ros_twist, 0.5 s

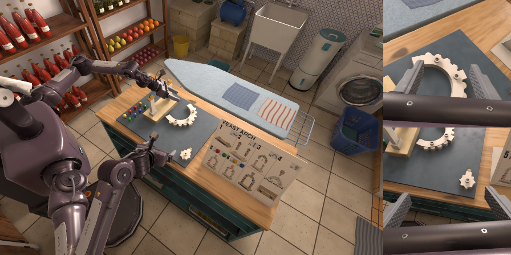R 412 -253 281, 58 41 -71, 57 -82 0, 110. L 691 40 194, 70 -44 -57, -43 -89 16, 67. Base. Camera 253 -610 968, 39 44 -81, 80 -60 6

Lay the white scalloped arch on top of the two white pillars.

right_twist: {linear: {x: 0.000, y: -0.002, z: 0.000}, angular: {x: 0.00, y: 0.00, z: 0.00}}
right_gripper: {position: 0.110}
left_twist: {linear: {x: 0.012, y: -0.147, z: -0.158}, angular: {x: 0.28, y: 0.18, z: 0.64}}
left_gripper: {position: 0.067}
cmd_vel: {linear: {x: 0.000, y: 0.000}, angular: {z: 0.000}}
